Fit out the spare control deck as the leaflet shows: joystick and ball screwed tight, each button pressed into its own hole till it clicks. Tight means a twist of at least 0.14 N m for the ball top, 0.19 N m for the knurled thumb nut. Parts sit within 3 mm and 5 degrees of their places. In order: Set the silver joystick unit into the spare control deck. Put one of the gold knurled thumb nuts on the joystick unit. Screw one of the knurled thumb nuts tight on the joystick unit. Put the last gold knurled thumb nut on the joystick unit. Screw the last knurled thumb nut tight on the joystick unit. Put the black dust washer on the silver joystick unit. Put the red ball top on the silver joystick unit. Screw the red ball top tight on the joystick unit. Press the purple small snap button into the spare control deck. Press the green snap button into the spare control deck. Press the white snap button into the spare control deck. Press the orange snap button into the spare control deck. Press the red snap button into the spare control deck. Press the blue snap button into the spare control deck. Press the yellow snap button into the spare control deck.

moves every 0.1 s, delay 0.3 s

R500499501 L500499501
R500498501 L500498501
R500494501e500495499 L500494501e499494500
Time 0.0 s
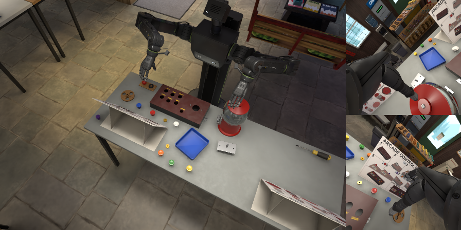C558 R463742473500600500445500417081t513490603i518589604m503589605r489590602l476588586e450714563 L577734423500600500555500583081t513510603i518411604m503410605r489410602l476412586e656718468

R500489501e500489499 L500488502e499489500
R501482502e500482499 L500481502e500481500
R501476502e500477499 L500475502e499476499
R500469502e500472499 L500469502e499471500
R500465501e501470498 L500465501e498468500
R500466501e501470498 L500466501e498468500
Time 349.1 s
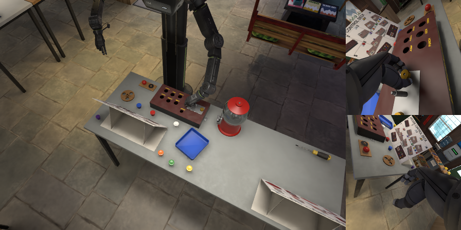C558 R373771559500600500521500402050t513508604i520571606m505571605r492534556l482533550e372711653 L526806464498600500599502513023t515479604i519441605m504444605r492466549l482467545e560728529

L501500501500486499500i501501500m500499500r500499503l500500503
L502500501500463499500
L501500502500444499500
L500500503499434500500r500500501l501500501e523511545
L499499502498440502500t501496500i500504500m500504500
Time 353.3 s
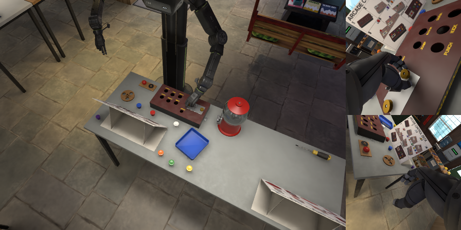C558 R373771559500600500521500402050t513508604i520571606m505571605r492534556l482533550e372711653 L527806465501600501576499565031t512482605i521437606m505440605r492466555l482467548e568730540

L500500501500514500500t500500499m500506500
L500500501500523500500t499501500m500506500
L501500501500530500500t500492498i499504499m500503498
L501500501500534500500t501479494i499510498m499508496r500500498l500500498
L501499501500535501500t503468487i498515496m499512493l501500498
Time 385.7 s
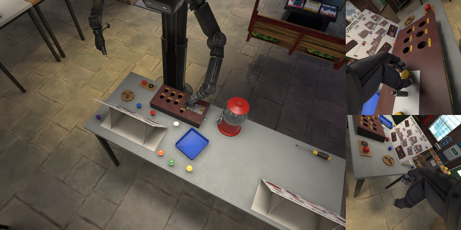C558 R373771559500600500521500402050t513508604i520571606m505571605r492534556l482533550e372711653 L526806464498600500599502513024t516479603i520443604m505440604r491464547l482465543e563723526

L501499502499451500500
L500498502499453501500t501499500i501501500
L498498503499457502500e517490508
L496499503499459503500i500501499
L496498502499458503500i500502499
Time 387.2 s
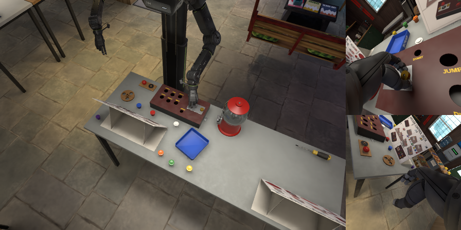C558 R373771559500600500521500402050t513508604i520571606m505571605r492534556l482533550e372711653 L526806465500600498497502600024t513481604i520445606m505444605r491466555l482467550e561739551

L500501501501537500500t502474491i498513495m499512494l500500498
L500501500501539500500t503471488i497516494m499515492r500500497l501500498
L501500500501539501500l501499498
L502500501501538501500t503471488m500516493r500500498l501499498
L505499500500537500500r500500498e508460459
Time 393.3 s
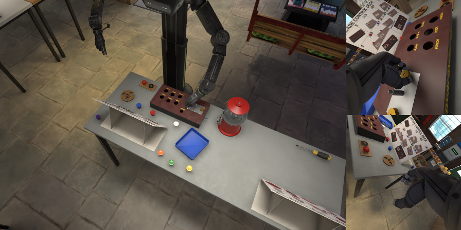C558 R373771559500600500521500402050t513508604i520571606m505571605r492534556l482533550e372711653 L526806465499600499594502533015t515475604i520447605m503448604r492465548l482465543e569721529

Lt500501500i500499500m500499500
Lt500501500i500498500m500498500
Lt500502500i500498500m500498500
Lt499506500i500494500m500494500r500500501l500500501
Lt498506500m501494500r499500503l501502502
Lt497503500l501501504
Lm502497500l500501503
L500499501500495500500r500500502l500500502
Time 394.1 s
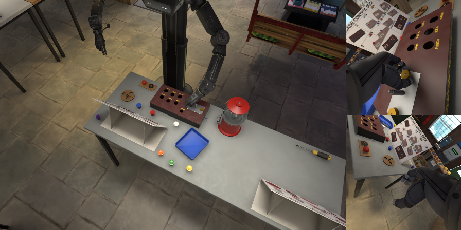C558 R373771559500600500521500402050t513508604i520571606m505571605r492534556l482533550e372711653 L527806465499600500594501533024t516480604i520442605m503444605r492466549l482466543e568721528

L501500500500479500500l500500501
L502500500500463499500r500500502l500500501
L501500501499456500500l500500501
L499499503499458501500r500500502l500500501e515489507
L497498502498462503500m500500501l500500501
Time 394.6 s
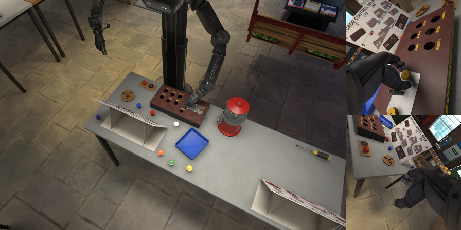C558 R373771559500600500521500402050t513508604i520571606m505571605r492534556l482533550e372711653 L527806464499600500592501538032t513483604i520438605m505438605r492466552l482467547e569721529

L496499500499460503500i497503500l500500501
L498499499498451502500i497504499r500500501l501500501e483551552
L503499499498451500500t500496501i499506500m500504500l501500501
L508499499t500496500m500505500
L509499500498482498500t500496500i501504500m500505500l500500501
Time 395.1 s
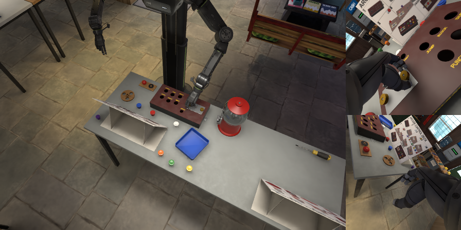C558 R373771559500600500521500402050t513508604i520571606m505571605r492534556l482533550e372711653 L525806465499600500560500580033t513483604i521437606m505438605r492466555l482467549e574719533

L505500500499496499500t500495500i500505500m500505500
L502501500500508500500i500505500m500505500
L500501500500522500500t500501500i500505500m500505500
L500500501500532500500t500495499i500502499m500502499
L501500501500537500500t501482495i499507498m499507497r500500498l500500499
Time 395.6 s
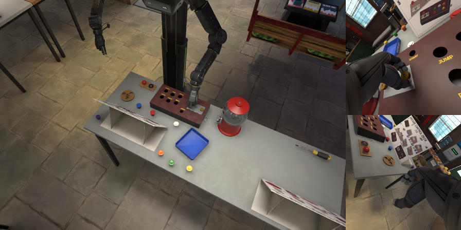C558 R373771559500600500521500402050t513508604i520571606m505571605r492534556l482533550e372711653 L526806465500600498523502597022t513479605i520444605m505444605r492466555l482467550e569732546

L504500501500537500500t503470489i498512495m499512494l500500498e511457457
L507500499500535500500t503467486i498513495m499515493r500500497l501500498e503470467
L507500498500534500500i498511495m500517492l501500498
L506499497499535500500t498473487i498511495r500500498l501500498
L504499497499539501500t495474488i498512495r500500498
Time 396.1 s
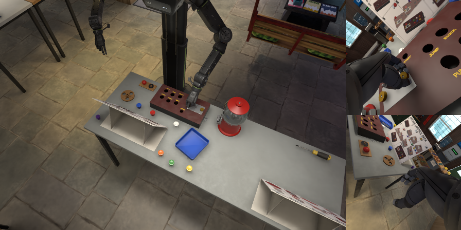C558 R374771559500600500521500402050t513508604i520571606m505571605r492534556l482533550e372711653 L525806465499600499558501582015t514476604i519451604m505446605r492466554l482467549e574720534

L503498498499539502500t492475488i498514494r500500498l500500498
L503498498499529502500
Lt491475488i496512495r500500498l500500498
hold
hold
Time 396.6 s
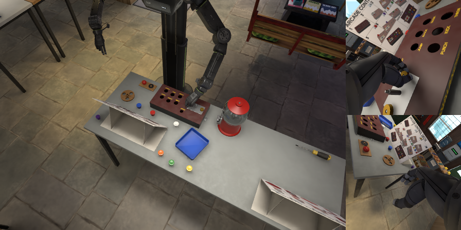C558 R373771559500600500521500402050t513508604i520571606m505571605r492534556l482533550e372711653 L526806465500600500589500546010t521472603i521451604m507447605r492466551l483467546e571720530

Lt490475488r500499498l500499499
hold
Lt495483494i499508497m498512495r500500499
Lt499496499i500502499m499503499r500501501l500501500
Lt501500500i500499500m500499500
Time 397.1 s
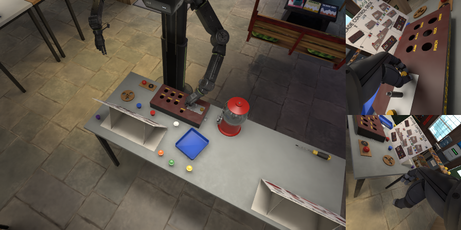C558 R373771559500600500521500402050t513508604i520571606m505571605r492534556l482533550e372711653 L526806466499600499594502533011t519472603i519451604m507446605r492466549l482467544e568721529

Lt500501500i500499500m501499500l500501501
Lt499501500i499499500m501498500
Lt498502500i499499500
Lt496507500i499494500m500494500r500500501l501500501
Lt492509500i500492500m499494500r500500502l500500502
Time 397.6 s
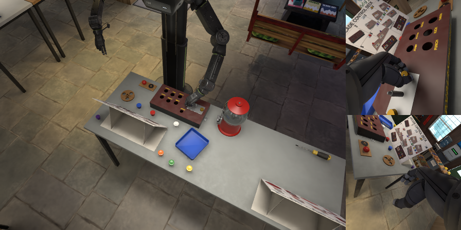C558 R373771559500600500521500402050t513508604i520571606m505571605r492534556l482533550e372711653 L526806465499600499594502533015t522474604i520448605m507444606r492466549l482467544e568721529

Lt490509500i500492500m498496500r500499504l500500503
Lt495504500i501496500r500500504l500500502
L500499501500495500500t498500500
L501500501500479500500i501501500l501500501
L501500500500463499500i500501500r500500502
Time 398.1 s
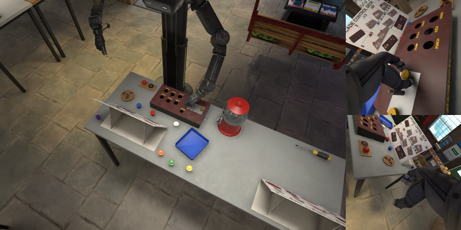C558 R374771558500600500521500402050t513508604i520571606m505571605r492534556l482533550e372711653 L527806464499600499594502533032t515483604i519439605m506438606r492466551l482467546e568721528

L501500501500457500500l500500501
L499499502500459501500l500500501
L496499503499464503500l500500501e508503513
L495499502499464503500l500500501e501524530
L496499501499456502500l500500501
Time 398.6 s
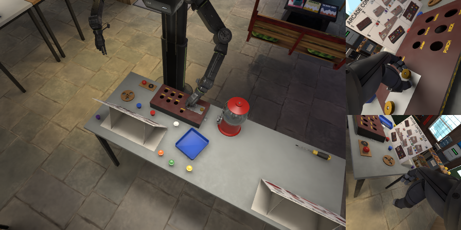C558 R373771559500600500521500402050t513508604i520571606m505571605r492534556l482533550e372711653 L527806464501600499581499559032t513483604i520439605m506438605r492467555l482467548e573718529

L502499499499450500500t500498500i500503500m500503500
L507499499498460499500t500496500i500504500m500505500
L509499499498476499500i500504500m500505500
L507499500499492499500t500496500i500504500m500505500
L504500500500504499500t500497500i500504500m500505500
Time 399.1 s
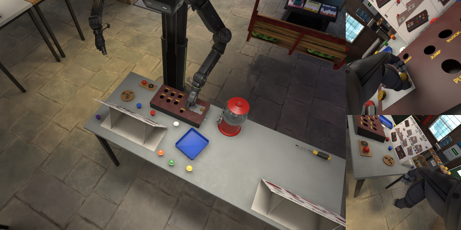C558 R374771559500600500521500402050t513508604i520571606m505571605r492534556l482533550e372711653 L524806465498600500542501591031t513483604i520439605m505439605r492466555l482468550e572726540

L501500500500518500500t500501500i500504500m500505500
L500500501500530500500i500505500m500501500
L500500501500535500500i500505500
L502500502500536500500i500505500
L506499501500534500500i500505500e505463462
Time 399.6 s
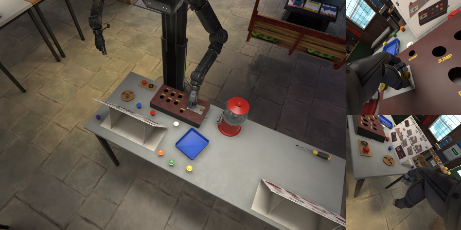C558 R373771559500600500521500402050t513508604i520571606m505571605r492534556l482533550e372711653 L526806465500600498529502596021t513479604i520446605m505446606r492466555l482468550e570730544

L508499499500532499500i500505500
L507499498500532500500
L505499499500535500500t500488497i498507497m500507497r500500499l500500499
L502500500500540501500t502476493i496514494m499513495r500500497l500500498
L501499500499535502500t503469488i495519491m499516492l501500498
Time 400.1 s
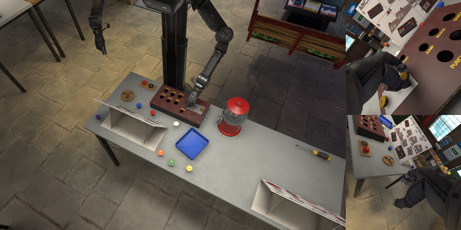C558 R373771559500600500521500402050t513508604i520571606m505571605r492534556l482533550e372711653 L525806465499600499568501573020t513481604i521451606m505445606r492466555l482468550e574716530

L501499500499524502500t502472489i496521491l501499498
L501499500i498522490m500514493r500500498l501499498
Lt499472488i502524490m500513494r500500498l500500498
Lt496472488i503524490m500512494r500500498l500500498
hold
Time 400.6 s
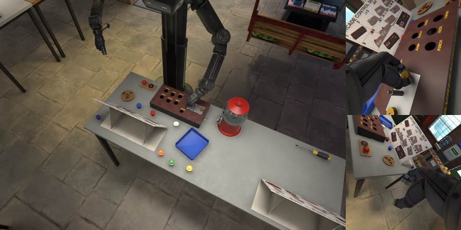C558 R373771559500600500521500402050t513508604i520571606m505571605r492534556l482533550e372711653 L526806465499600499593501537017t516477604i514447606m504449605r492466553l483467548e569720528

Lt496472488i497521491r500500498l500500498
Li495518492r500500498l500499498
hold
hold
Lt502473488m500514493r499499499l500499499
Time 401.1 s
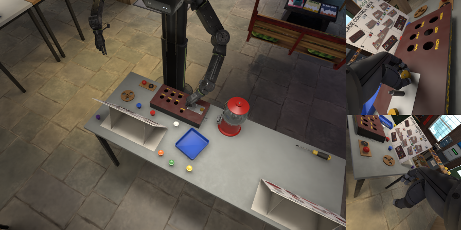C558 R373771559500600500521500402050t513508604i520571606m505571605r492534556l482533550e372711653 L526806465499600499594502533015t512477604i522449606m504448605r492467550l482467545e569720528

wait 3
Lt501484495i498511496m501508497
Lt500498500i500501500m500501500
Lt500501500i500499500m500499500
Lt500501500i499498500m499498500
Lt499501500i499498500m500498500
Lt499502500m500498500
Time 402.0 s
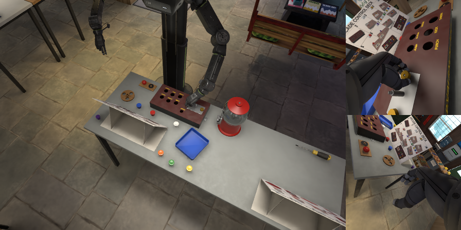C558 R373771559500600500521500402050t513508604i520571606m505571605r492534556l482533550e372711653 L526806465499600499594502533017t511478604i522449606m504448605r491466548l482465543e569720528

Lt500507500i500491499m500493500r500500502l500501501
Lt501505500i499490498m501494500r500501505l500502505
Lt502502500i499492498m502495500l500501504
Li499498499
L500500501500492500500i500501500r500500502l500500501
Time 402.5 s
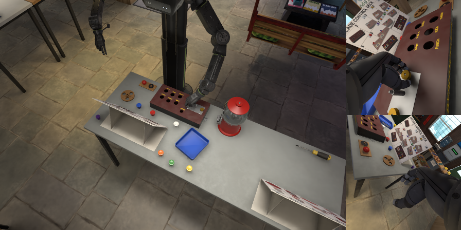C558 R373771559500600500521500402050t513508604i520571606m505571605r492534556l482533550e372711653 L526806464499600499594502533025t511481604i521444607m503443605r491466548l482465543e569720528

L501500500500476500500i500502501r500500502l500500501
L501500500500462499500l500500501
L501499501500458500500l500500501
L499499503499462501500r500500501l501500501
L498499502499467503500l501500501e508502511
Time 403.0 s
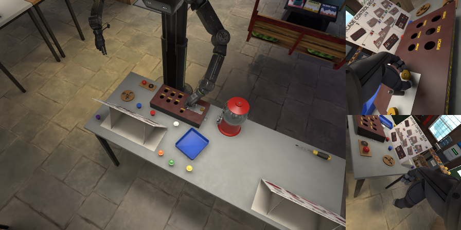C558 R373771559500600500521500402050t513508604i520571606m505571605r492534556l482533550e372711653 L526806464499600499592501540033t513483604i520437605m505438605r492467554l482467547e570720528

L497499500499468503500i498503499
L498499499499460502500i498503499l500500501
L502499498499451500500t500499500i498505499m500502500
L507498499498457499500t500496500i500505500m500505500
L509498499498473499500
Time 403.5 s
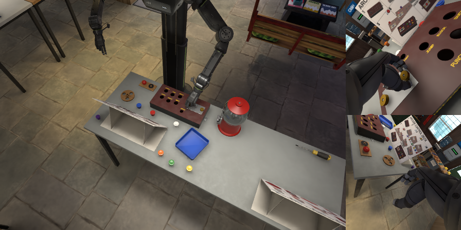C558 R373771559500600500521500402050t513508604i520571606m505571605r492534556l482533550e372711653 L525806465499600500562501578033t513483604i521437606m505438605r492467555l482467549e574717531

L507498500498489499500i500504500m500505500
L504500500499501499500t500497500i500504500m500505500
L501500501500515500500i500504500m500505500
L500500501500528500500t500502500i500504500m500505500
L500500501500534500500i500505500m501500500
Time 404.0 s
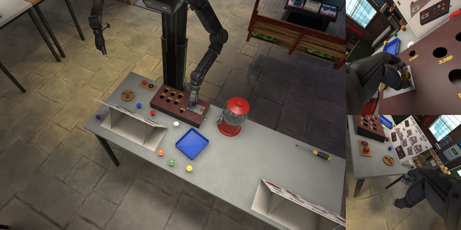C558 R373771559500600500521500402050t513508604i520571606m505571605r492534556l482533550e372711653 L526805465499600498523502597024t513480604i520444605m505443605r492467555l482467549e570730544

L501500501500535500500i500503500
L504499501500532500500t501488498i499504499m500506498e505459459
L507499500500530499500t502476493i498508496m499512495r500500498l500500498e500472469
L507498499500528499500t503468487i498512494m499516492e497490486
L506498499500529500500t501471488i498512494m499517491r500500497l501500498
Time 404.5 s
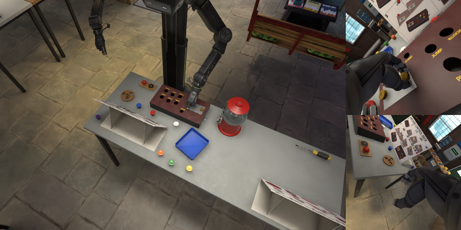C558 R374771559500600500521500402050t513508604i520571606m505571605r492534556l482533550e372711653 L525806465499600499552502585021t513482604i520450605m506446605r492467555l482467549e574721535

L505498499500534501500t498473489i498515494m498518492l501499498
L504498499500538502500t496474489r500500498
L503498499499532502500t494474489m497518491r500500498l500500498
L503498498499521502500
Lt492477489i496512494m499519490r500500498l500500498
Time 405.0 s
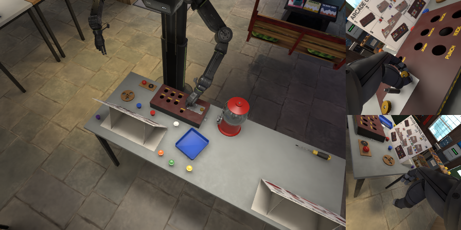C558 R373771559500600500521500402050t513508604i520571606m505571605r492534556l482533550e372711653 L526806465500600500581500558013t519475603i520450604m508447605r492467552l482466547e573717528

hold
hold
Lt491477489i496511495r500499498l500499499
Lt492481492i497509496m502518491r500499499
Lt496493498i499503499m502508497
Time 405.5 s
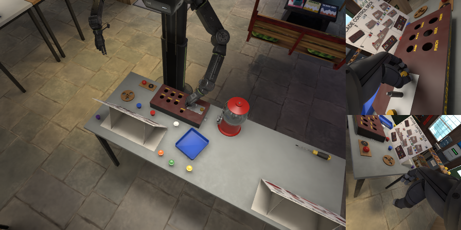C558 R373771559500600500521500402050t513508604i520571606m505571605r492534556l482533550e372711653 L526806466498600500594502533010t519473603i521453604m503447605r492467550l482466544e569720528

Lt500501500i501500500m500499500r500501501l500501501
Lt499501500i501499500
Lt498502500i500499500m499498500
Lt497502500i500500499m499498500
Lt497504500i500498499m499496500
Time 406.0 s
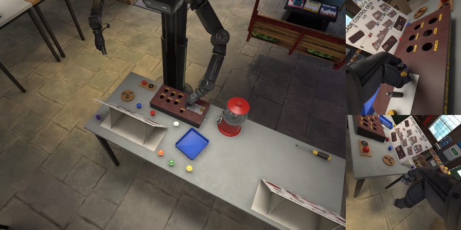C558 R373771559500600500521500402050t513508604i520571606m505571605r492534556l482533550e372711653 L526806465498600499594502533012t521473603i521451604m503447606r492466549l482465544e569720528

Lt494509501i499491500m501492500r500500502l500500501
Lt492510501i499490500m502493500r500499504l500500503
Lt494506501i497490501m503496500
Lt497501500i498497500r500500502l500500503
Lr500500503l501501503
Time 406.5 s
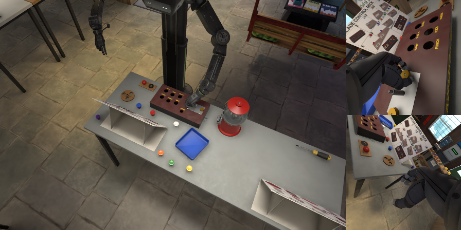C558 R373771559500600500521500402050t513508604i520571606m505571605r492534556l482533550e372711653 L527806464498600499594502533024t519479603i522444604m502442606r492467550l482466545e569720528

L500499501500499500500t500499500i500502500m501500499r500500502l500500501
L500500501500489500500l500500501
L501500501500476499500l500500501
L501500501500467500500
L501499501500465500500
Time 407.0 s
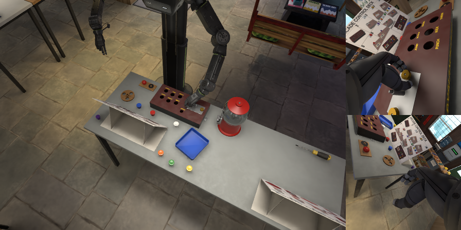C558 R373771559500600500521500402050t513508604i520571606m505571605r492534556l482533550e372711653 L527806464498600499594502534034t513484604i520437605m505438605r492467555l482467549e569720528

L500499502499469501500
L499498501499479502500
L498498501499488502500
hold
hold
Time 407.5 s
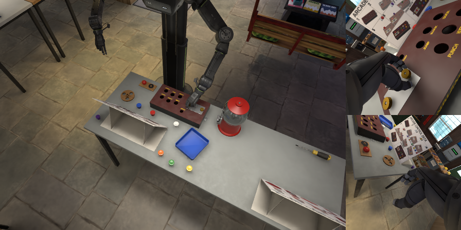C558 R373771559500600500521500402050t513508604i520571606m505571605r492534556l482533550e372711653 L527806464500600499574500567034t513484604i520438605m505438605r492467555l482467550e574715528

hold
hold
hold
L500499501500501500500t500497500i500503500m500503500
L500500501500502500500t500496500i500504500m500504500
L500500501500503500500t500496500i500504500m500504500
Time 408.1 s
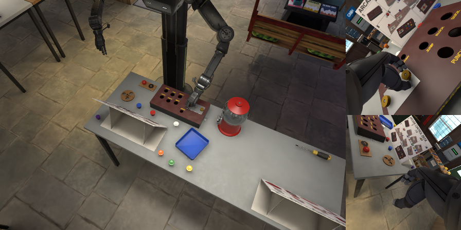C558 R373771559500600500521500402050t513508604i520571606m505571605r492534556l482533550e372711653 L526806464499600498569502572034t513484604i520438605m505438605r492467555l482467550e575714528

L500500501500503500500t500496500i500504500m500504500
L500499501500503500500t500496500i500504500m500504500
L500499501500504500500t500496500i500504500m500504500
L500500501500510500500t500501500i500504500m500504500
L500500501500517500500i500499500m500504500
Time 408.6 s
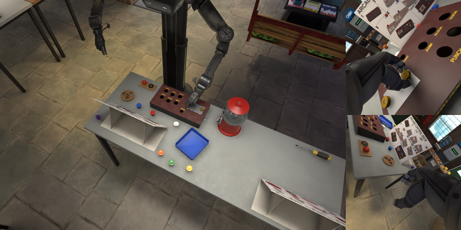C558 R373771559500600500521500402050t513508604i520571606m505571605r492534556l482533550e372711653 L526806464499600499571502570024t513479604i520443605m505443605r492467555l482467550e574714528

L500500501500522500500i500499500m500504500
L500499501500525500500t500492498i500504499m500502499
L500499501500525501500t501478494i499511497m500508496r500499498l501500498
L500499501500524501500t503468487i498517494m499513493r500500497
L500499501499518501500t503467485i497517493m499515492
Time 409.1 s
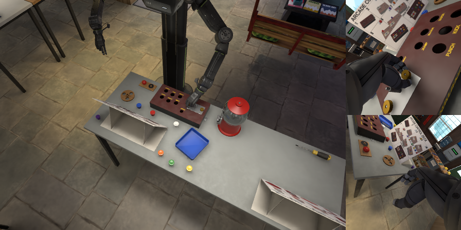C558 R373771559500600500521500402050t513508604i520571606m505571605r492534556l482533550e372711653 L526806464499600499582501557021t513480604i520444605m505447605r492467555l482467550e573716528

L499499502499512500500t503471488i497517494m500514494r500500498l500500498
Lt504470486i497518493r500500498
Lt504468485i497519493m500513494r500500498l500500498
Li497519493r500500498l500500498
Lt505468485r500500498
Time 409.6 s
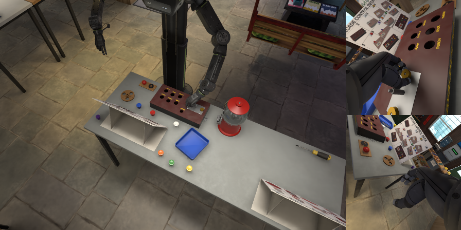C558 R374771558500600500521500402050t513508604i520571606m505571605r492534556l482533550e372711653 L527806464498600499594502534015t512475604i520446605m505450604r492466552l482467547e569720528

Lt506471487i498518493m501511494r500500498l500499498
Lt506470486m502512494r500499498
Lt505475490i498515495m501510495l500500499
Lt501491498i500505499m500503499r500500501l500501500
Lt499500500i500499500m499500500l500501501
Lt499501500i500499500m499499500
Lt500501500i500498500m499498500
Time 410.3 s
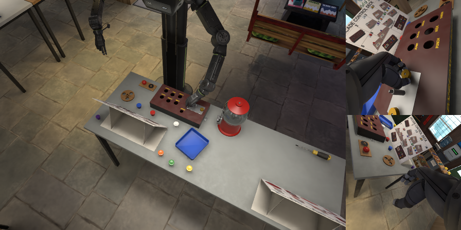C558 R374771558500600500521500402050t513508604i520571606m505571605r492534556l482533550e372711653 L527806464498600499594502533015t512476604i520446605m503450604r492466548l482466544e569720527

L500499501t500501500i500498500m500498500
Lt501505500i500495500m500494500r500500501l500500501
Lt502507499i500494499m501491500r500500503
Lt502506500i500495500m502492501r500500503l500500501
Lt501502500r500500503l500500501
Li500499500m502498500r499500503l500500501
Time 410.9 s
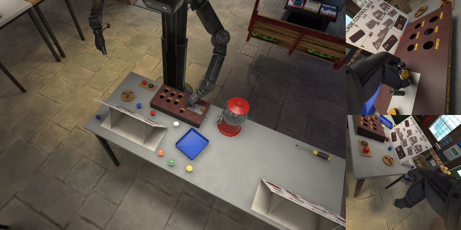C558 R373771559500600500521500402050t513508604i520571606m505571605r492534556l482533550e372711653 L526806465499600499594502533023t511480604i520442606m502446605r492466550l482467545e569720528

Ll501500501
Lm501499500r500500502l501500501
Ll500500501
Ll500500501
Ll500500501
Ll500500501
L500499501500498500500t500499500i500501500m500501500l500500502
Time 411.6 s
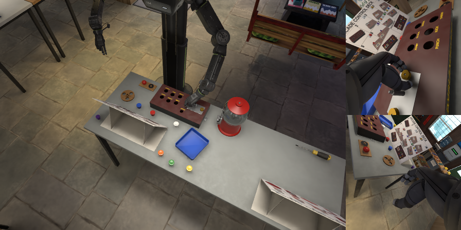C558 R373771559500600500521500402050t513508604i520571606m505571605r492534556l482533550e372711653 L526806464499600499594502533034t512484604i520437605m505437605r492466555l482467548e569720527

L501500501500484500500t500496500i500502500m500502500
L501500501500469500500t500499500i500501500m500501500e516485502
L501500501500463500500
L500499502500464501500
L499499502500469502500e509488499
L497499503500470502500
L496499502500466502500
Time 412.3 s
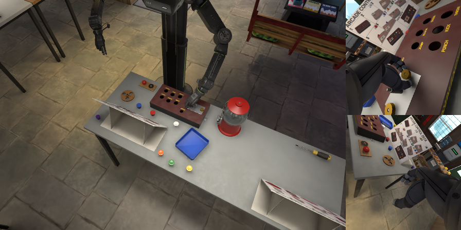C558 R373771559500600500521500402050t513508604i520571606m505571605r492534556l482533550e372711653 L527806464500600499584500554031t512482604i520438605m505439605r492466555l482467550e572717528

L498499501499461501500
L503499499498466500500
L507498498t501499500i500501500m500501500
L507498498498489499500t500496500i500504500m500505500
L504499499499497499500
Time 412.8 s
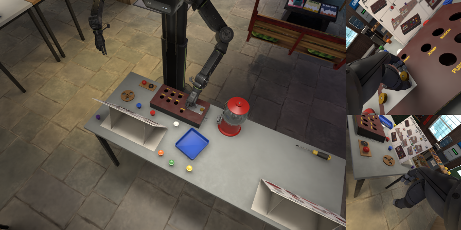C558 R373771559500600500521500402050t513508604i520571606m505571605r492534556l482533550e372711653 L525806465499600500555500584032t512483604i520438605m505439605r492466555l482467550e574719533

L502500500499502500500t500496500i500504500m500505500
L501500501500505500500t500496500i500504500m500505500
L501500501500512500500t500501500i500504500m500505500
L500500501500519500500i500504500m500505500
L501500501500525500500i500504500m500500499
